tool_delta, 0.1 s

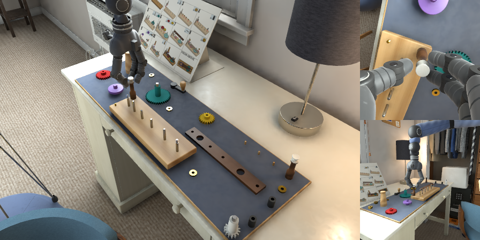R -177 580 872, 0 100 0, 58 0 81, 20, tips 0 -22 177, 15 21 178, -15 21 178. Base. Camera 701, -1 66 75, 100 1 0

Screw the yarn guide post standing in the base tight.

R499500500500500458499t500500500i500500500m500500499 B500500500
